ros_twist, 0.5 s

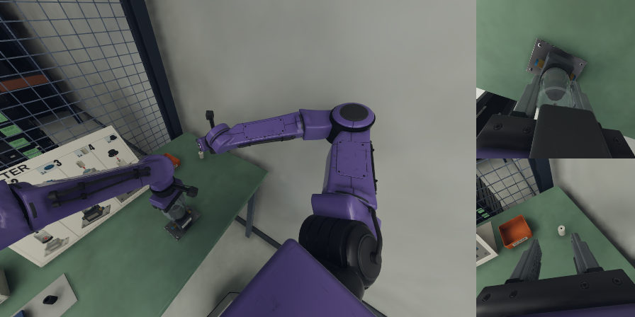R 600 -295 200, 80 -12 -59, -14 -99 0, 48. L 463 -74 97, 0 0 -100, 46 -89 0, 47. Base. Camera 112 -54 611, 54 -47 -69, -66 -75 0

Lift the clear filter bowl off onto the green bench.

right_twist: {linear: {x: 0.000, y: 0.000, z: 0.000}, angular: {x: 0.00, y: 0.00, z: 0.00}}
right_gripper: {position: 0.048}
left_twist: {linear: {x: 0.001, y: 0.002, z: 0.109}, angular: {x: 0.00, y: 0.00, z: -1.06}}
left_gripper: {position: 0.037}
cmd_vel: {linear: {x: 0.000, y: 0.000}, angular: {z: 0.000}}
